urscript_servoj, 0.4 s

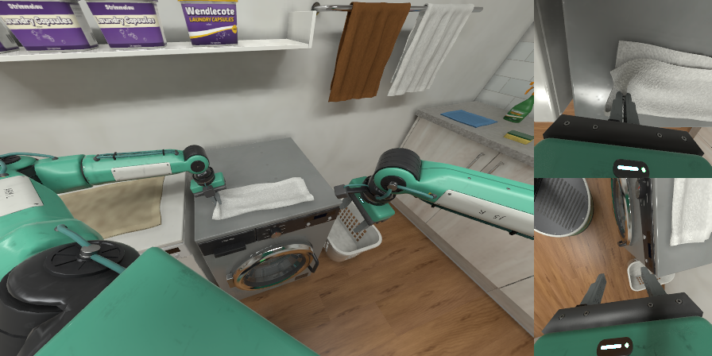R joints 93 29 -92 113 -94 80 -50, 515 -30 994, 12 14 -98, 70 69 18, 65. L joints 50 86 -63 123 82 -73 -100, 436 423 893, 8 -10 -99, 67 -73 13, 4. Torso joints 629. Head 28 42. Camera 128 41 1426, 65 35 -67, 47 -88 0
servoj([1.6220, 0.5051, -1.5984, 1.9788, -1.6465, 1.4016, -0.8694]) # right
rq_move(104) # right
servoj([0.8643, 1.4956, -1.0932, 2.1433, 1.4345, -1.2754, -1.7536]) # left
rq_move(247) # left
set_torso([0.629])
set_head([0.4893, 0.7341])

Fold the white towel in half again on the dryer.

servoj([0.8371, 1.5104, -1.1099, 2.1409, 1.4171, -1.2197, -1.7655]) # left
rq_move(255) # left
